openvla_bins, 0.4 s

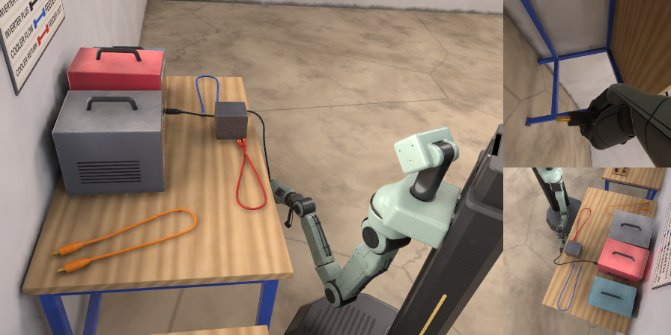R 98 120 1892, 0 6 100, -83 -56 4, 0, tips 23 60 144, 30 69 150, 9 56 144, -13 52 67. Base. Camera 1725, 8 -79 -61

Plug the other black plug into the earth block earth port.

103 132 138 165 124 98 0 128 128 128 128 128 128 128 128 128 128 128 128 128 128 128
